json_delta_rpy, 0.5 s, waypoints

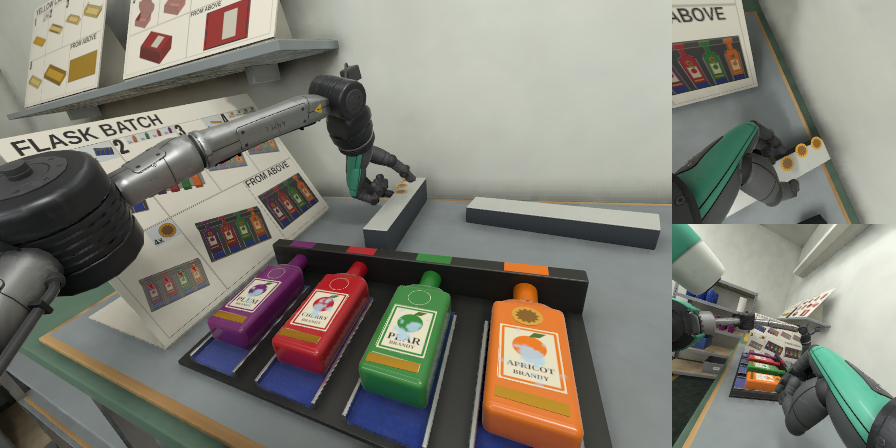R 444 -163 130, -18 70 -69, 33 71 63, 0, tips 21 44 80, 17 47 124, 6 44 75, -10 40 67, -22 39 60. L 783 227 74, 53 -58 -62, -16 -78 60, 26, tips 15 -19 125, 15 -76 125, 6 -44 74, -10 -40 66, -21 -39 60. Base. Head 29 7. Camera 244 44 274, 78 47 -42, 45 -88 -17

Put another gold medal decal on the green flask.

{"right": {"position": {"x": 0.1, "y": 0.0, "z": -0.1}, "thumb": {"thumb_x": 0.4, "thumb_y": 0.8, "thumb_z": 0.5}, "index": {"index_x": 0.3, "index_y": -0.7, "index_z": 0.3}, "middle": {"middle_x": -0.2, "middle_y": -0.6, "middle_z": 0.0}, "ring": {"ring_x": 0.0, "ring_y": -0.3, "ring_z": 0.7}, "little": {"little_x": 0.1, "little_y": 0.1, "little_z": 0.1}}, "left": {"position": {"x": 6.9, "y": 6.4, "z": -22.0}, "thumb": {"thumb_x": -0.2, "thumb_y": -0.8, "thumb_z": -0.4}, "index": {"index_x": 0.0, "index_y": 0.2, "index_z": 0.0}, "middle": {"middle_x": -0.1, "middle_y": 0.3, "middle_z": -0.7}, "ring": {"ring_x": 0.0, "ring_y": 0.0, "ring_z": 0.1}, "little": {"little_x": 0.2, "little_y": 0.0, "little_z": 0.1}}, "base": {"forward": -0.2, "left": 0.0, "turn_left": 0.0}}
